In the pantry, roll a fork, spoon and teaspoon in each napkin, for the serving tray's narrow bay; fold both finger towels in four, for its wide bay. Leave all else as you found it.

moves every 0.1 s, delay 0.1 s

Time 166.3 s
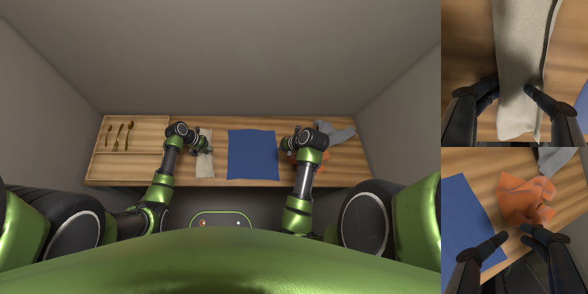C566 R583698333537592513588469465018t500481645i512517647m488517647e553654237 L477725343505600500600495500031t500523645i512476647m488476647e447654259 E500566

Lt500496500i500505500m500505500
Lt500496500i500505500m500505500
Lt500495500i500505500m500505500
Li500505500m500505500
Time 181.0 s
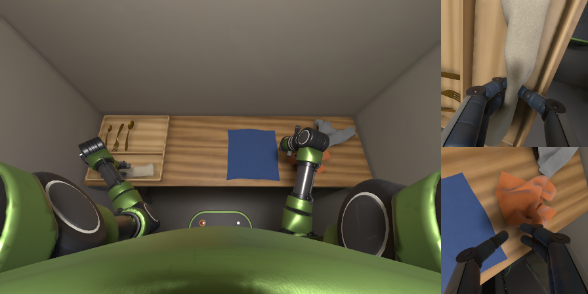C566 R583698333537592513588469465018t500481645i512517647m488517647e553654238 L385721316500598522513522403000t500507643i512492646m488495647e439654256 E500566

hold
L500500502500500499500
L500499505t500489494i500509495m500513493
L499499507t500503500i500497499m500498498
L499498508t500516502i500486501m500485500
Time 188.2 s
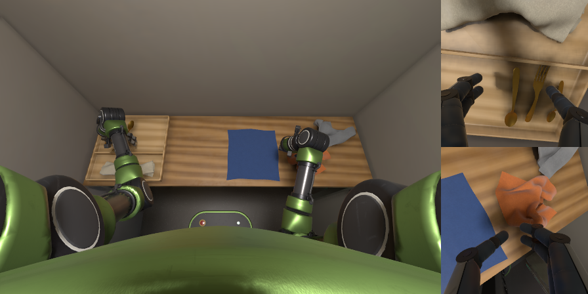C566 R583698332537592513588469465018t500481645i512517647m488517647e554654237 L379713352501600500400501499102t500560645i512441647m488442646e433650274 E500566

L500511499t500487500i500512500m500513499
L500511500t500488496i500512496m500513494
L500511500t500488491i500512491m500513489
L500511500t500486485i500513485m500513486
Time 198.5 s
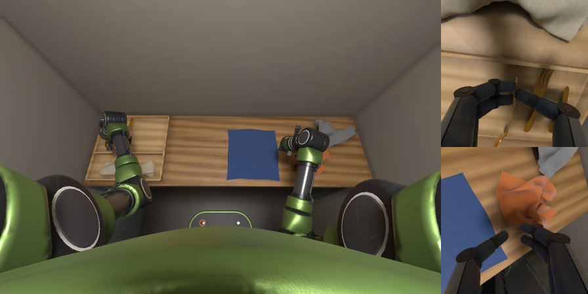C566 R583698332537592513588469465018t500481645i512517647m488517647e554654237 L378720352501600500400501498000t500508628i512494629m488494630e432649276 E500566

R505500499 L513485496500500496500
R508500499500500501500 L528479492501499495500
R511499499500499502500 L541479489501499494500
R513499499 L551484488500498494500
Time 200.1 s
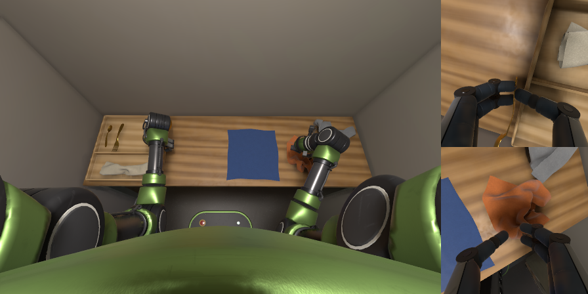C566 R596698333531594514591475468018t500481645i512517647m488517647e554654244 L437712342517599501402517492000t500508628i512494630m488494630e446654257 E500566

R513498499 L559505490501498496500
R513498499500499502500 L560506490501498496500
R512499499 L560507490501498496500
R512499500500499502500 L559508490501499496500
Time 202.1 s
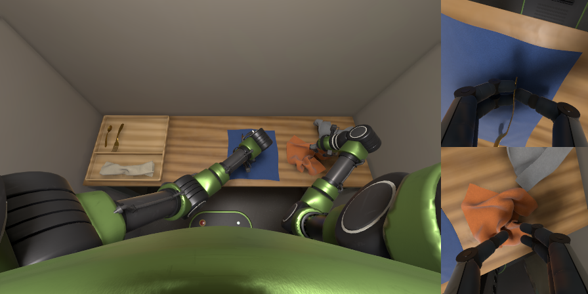C566 R615698333521597514595484472018t500481645i512517647m488517647e563654256 L531722328512599501402512484000t500508628i512494630m488494630e476645274 E500566

R501499499
L503499499500500501500
R498499498
L499499499
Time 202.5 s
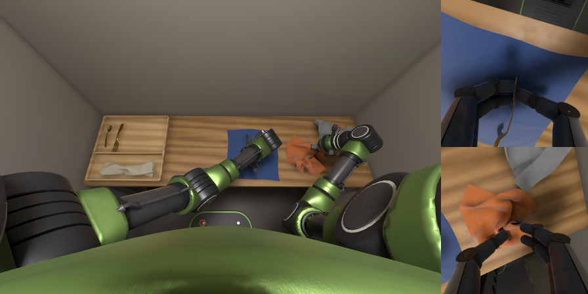C566 R616698333521597514595484472018t500481645i512517647m488517647e563654256 L535722328508600500402508483000t500508628i512494630m488494630e483641278 E500566

hold
hold
hold
L498499499
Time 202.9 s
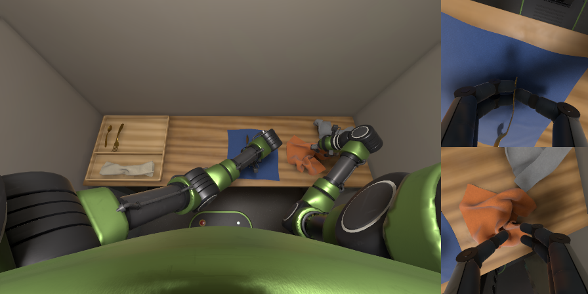C566 R616698333521597514595484472018t500481645i512517647m488517647e564654256 L535722328508600500402508483000t500508628i512494630m488494630e484640279 E500566

hold
hold
hold
hold
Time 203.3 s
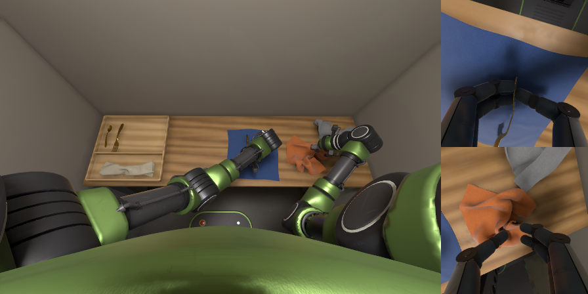C566 R616698333521597514595484472018t500481645i512517647m488517647e564654256 L535722328508600500402508483000t500508628i512494630m488494630e483641278 E500566

hold
L499501498
L498503498500500501500
L498505497500500502500
L498506497
L498507497500501502500
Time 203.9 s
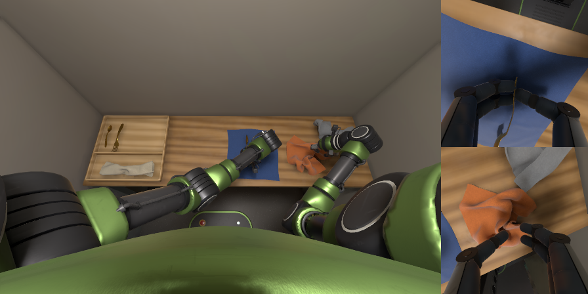C566 R616698333521597514595484472018t500481645i512517647m488517647e564654256 L535723328507600500402507483000t500508628i512494630m488494630e484640279 E500566

L499507498500501502500
L499507498500501502500
L499506498501500502500
L498506497501500502500
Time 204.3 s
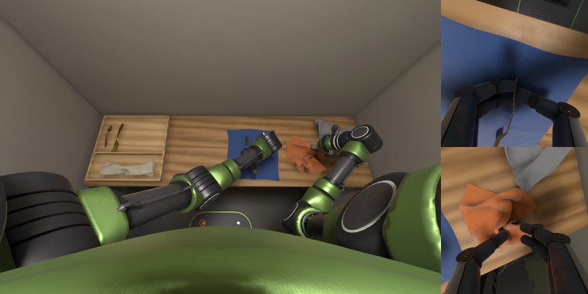C566 R616698333521597514595484472018t500481645i512517647m488517647e564654256 L535726327505600500401505484000t500508628i512494630m488494630e486639280 E500566

L498506497500500502500
L499505497500500502500
hold
hold
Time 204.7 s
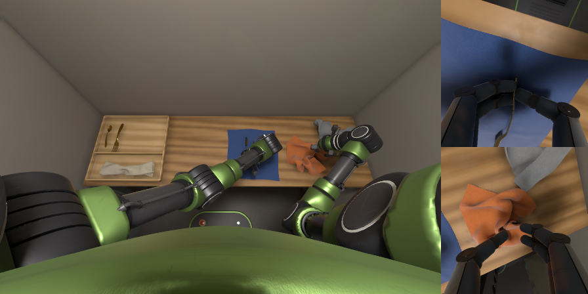C566 R616698333521597514595484472018t500481645i512517647m488517647e564654256 L534728327502600500401502484000t500508628i512494630m488494630e487638280 E500566

L498500499t500492496i500508496m500509494
hold
hold
hold
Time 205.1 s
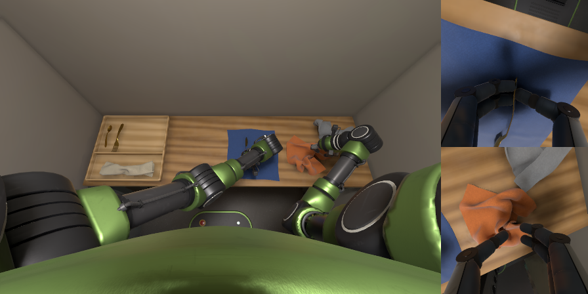C566 R616698333521597514595484472018t500481645i512517647m488517647e563654256 L534728326502600500401502484000t500508629i512494630m488494629e488637281 E500566

Lt500492496i500507496m500507495
Lt500497498i500503498m500503498
Lt500501500i500499500m500499500
Lt500502500i500498500m500498500
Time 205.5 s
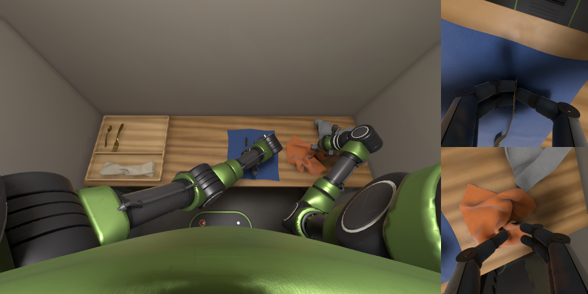C566 R616698333521597514595484472018t500481645i512517647m488517647e564654256 L534729326502600500401502484000t500509629i512494630m488494630e488637281 E500566

Lt500503500i500497500m500497500
Lt500504500i500496500m500497500
Lt500510500i500490500m500490500
Lt500510500i500488500m500488500
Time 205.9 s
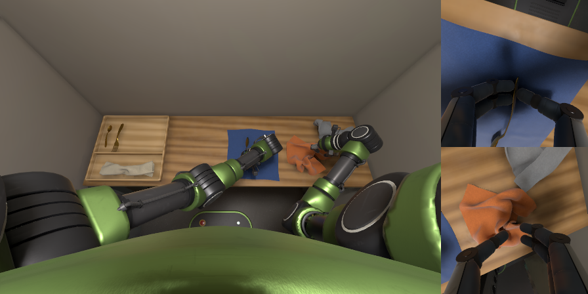C566 R616698333521597514595484472018t500481645i512517647m488517647e564654256 L534729326502600500401502484005t500513629i512490630m488490630e488637281 E500566

Lt500508500m500490500
hold
hold
hold
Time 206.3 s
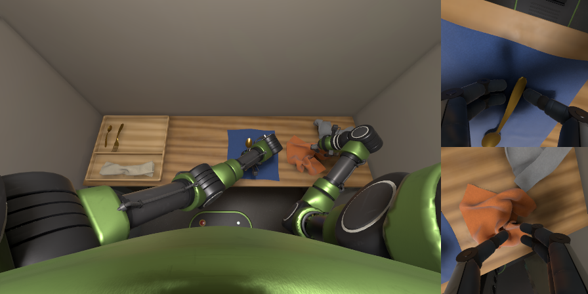C566 R616698333521597514595484472018t500481645i512517647m488517647e564654256 L534729326502600500401502484026t500522629i512479630m488479630e488637281 E500566

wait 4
L498493499501500497500t500502500i500498500m500498500
L494486500502501493500
L479481503503501487500i500498500
L462479506504502483500
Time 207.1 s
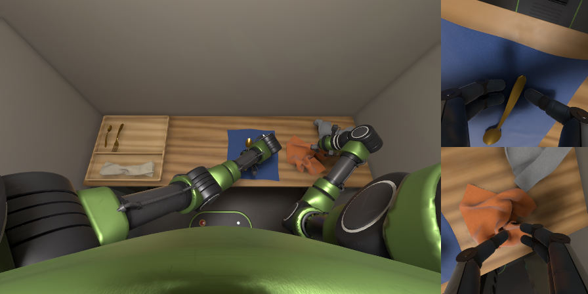C566 R616698333521597514595484472018t500481645i512517647m488517647e563654256 L533726327505600501401505485029t500524629i512478631m488478630e485639279 E500566

R498499499500500500500 L445481508504502483500
L436483509504503486500
R499499499 L433486511503503491500
L433488513
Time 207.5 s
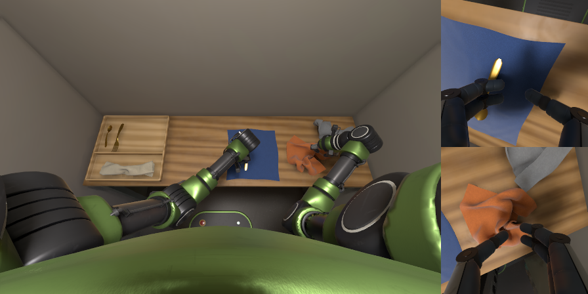C566 R616698333521597514595484472018t500481645i512517647m488517647e564654257 L519721330522597504403523487030t500524629i512477631m488477630e466650269 E500566

L434490514501502499500
L434491515501502501500
L433491515501502502500
L432491515501502503500
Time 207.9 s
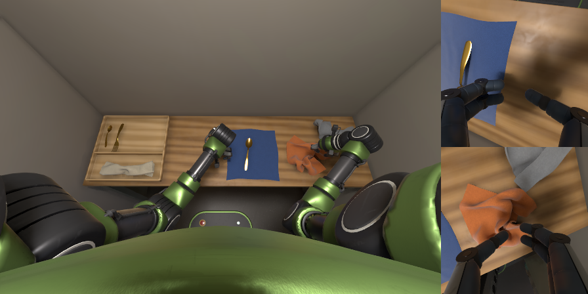C566 R616698333520597514595484472018t500481645i512517647m488517647e564654257 L498717334525597505404525490030t500524629i512477631m488477630e455653262 E500566

L432492514501502503500
L432492515501502502500
L432494515501502502500
L432494515501502502500
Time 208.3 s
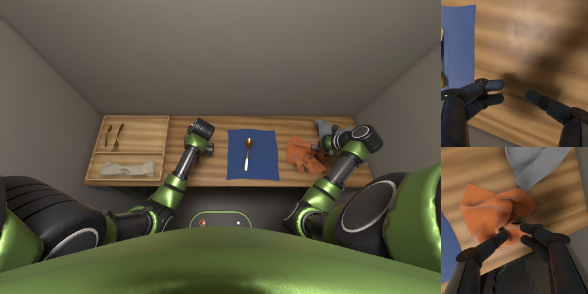C566 R616698333521597514595484472018t500481645i512517647m488517647e564654257 L477715339523597505403523493030t500524629i512477631m488477630e450654258 E500566

L432494515501503503500
L432493516
L434494518501502504500
L435496520500502504500
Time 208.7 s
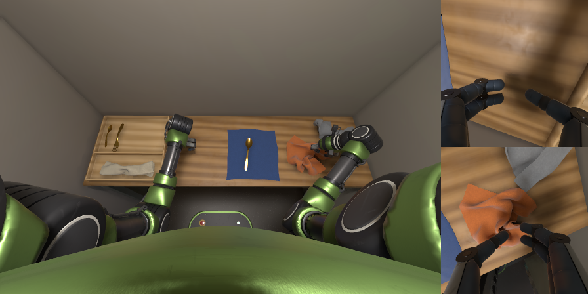C566 R616698333521597514595484472018t500481645i512517647m488517647e564654257 L456713344522598504403522495030t500524629i512477631m488477630e448654257 E500566

L436497522500502505500
L435497523499502506500
L435496523499502506500
L435496523499502506500
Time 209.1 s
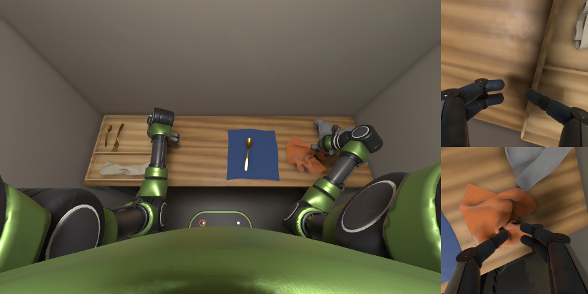C566 R616698333521597514595484472018t500481645i512517647m488517647e564654257 L436712351517598503402517497030t500524629i512477631m488477630e446653262 E500566

L435496523499503506500
L436496523500503506500
L436496524500502506500
L437496524500502505500
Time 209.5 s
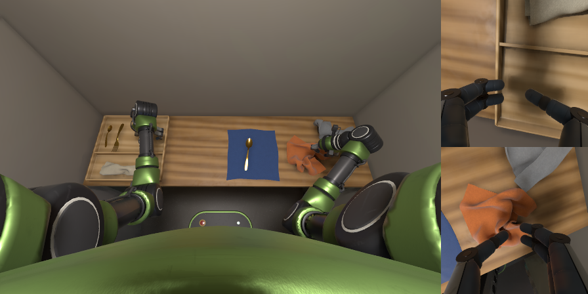C566 R616698333521597514595484472018t500481645i512517647m488517647e564654257 L416711359512599502401512500030t500524629i512477631m488477630e442651271 E500566

L436497524499502505500
L435497524499502505500
L435498523499502506500
L435499523500502505500
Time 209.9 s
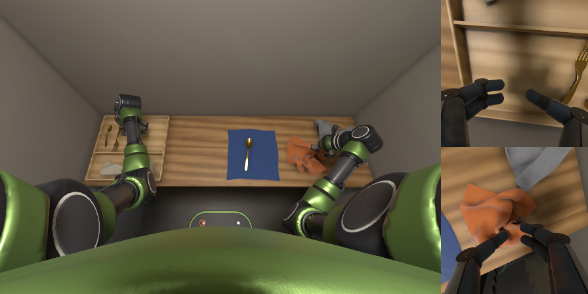C566 R616698333521597514595484472018t500481645i512517647m488517647e564654256 L395711367507600500400507502030t500524629i512477631m488477630e436647282 E500566

L435502522500502505500
L436503522500502504500
L444504519500502504500
L455504515
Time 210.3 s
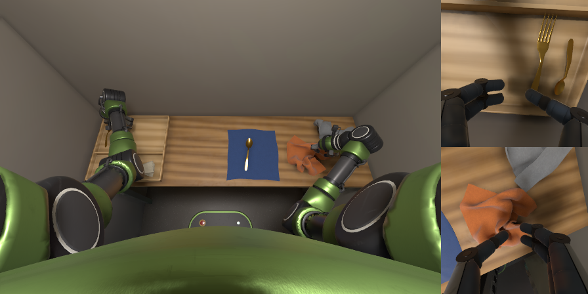C566 R616698333521597514595484472018t500481645i512517647m488517647e564654256 L375712374502600499400502505030t500524629i512477631m488477630e427640294 E500566

L472503509
L485501504
L495499501501500501500
hold
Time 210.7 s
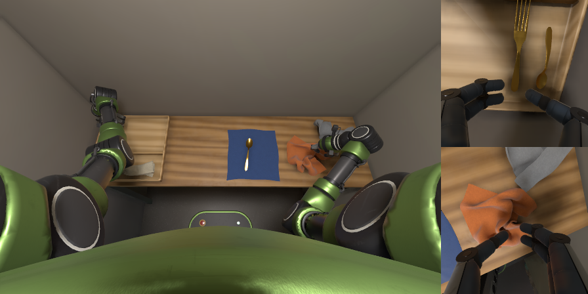C566 R616698333521597514595484472018t500481645i512517647m488517647e565654256 L366713377501600499400501506030t500524629i512477631m488477630e420632301 E500566

hold
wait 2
L501500499
R500504499e501504502 L501504499e500504501
R500511499e501511501 L501511498e500511501
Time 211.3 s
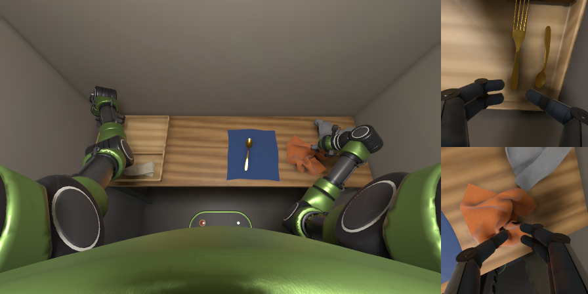C566 R616698333521597514595484472018t500481645i512517647m488517647e564654256 L365713377500600500400500505030t500524629i512477631m488477630e420632302 E500566

R500518499e501519501 L501517498e500518501
R500520499e501521501 L500519499e500520501
R500515499e501517501 L500515499e500515502
hold
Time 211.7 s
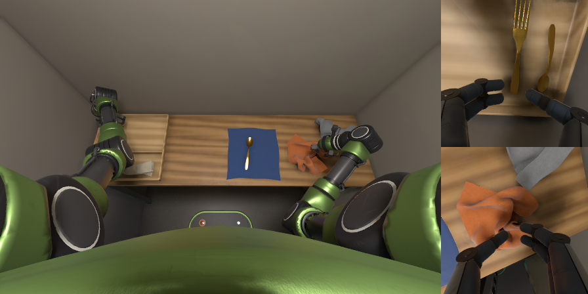C565 R614697336521597514595484472018t500481645i512517647m488517647e562653260 L363712382500600500400500506030t500524629i512477631m488477630e417632306 E500566

R501503499 L500502499
hold
hold
hold
